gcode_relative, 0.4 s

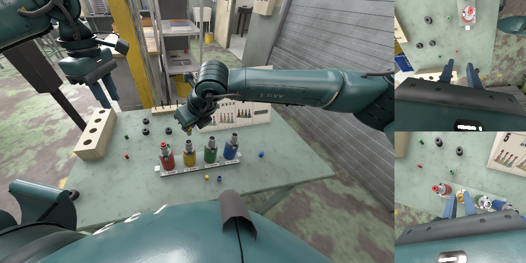R 425 112 1004, 28 34 -90, 78 -62 0, 18. L 387 328 1099, 0 0 -100, -100 -5 0, 31. Base. Head 12 46. Camera 108 17 1319, 68 14 -72, 21 -98 0

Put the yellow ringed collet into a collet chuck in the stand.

T1 G91 G1 X-4.1 Y3.5 Z-12.5 A0.0 B0.0 C1.3 S9.8
